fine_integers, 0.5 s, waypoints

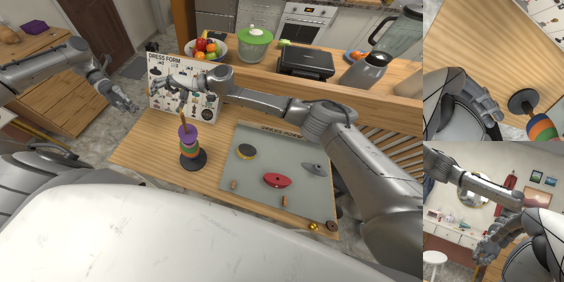R 457 318 264, -35 56 -75, 2 80 60, 92, tips 10 -3 134, 26 105 135, 7 105 135, -11 43 71. L 427 469 226, -31 -95 -7, -2 -7 100, 27, tips 14 -23 134, 25 -66 137, 7 -67 137, -11 -43 72. Base. Camera 120 25 656, 49 16 -86, 31 -95 0
45742,31841,26436,1403,-26476,-8843,9189,985,-292,13373,2573,10508,13514,689,10525,13517,-1068,4332,7139,42661,46860,22574,16298,-2567,-2396,2714,1410,-2327,13387,2507,-6631,13663,695,-6691,13693,-1068,-4340,7159,0,0,0

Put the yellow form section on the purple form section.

50905,26941,25630,-6063,-25055,-12146,9149,1023,-257,13377,2576,10521,13512,687,10537,13518,-1068,4303,7166,42661,46873,22555,16302,-2568,-2402,2741,1447,-2339,13390,2505,-6604,13658,693,-6593,13677,-1116,-4338,7151,2,-2,0
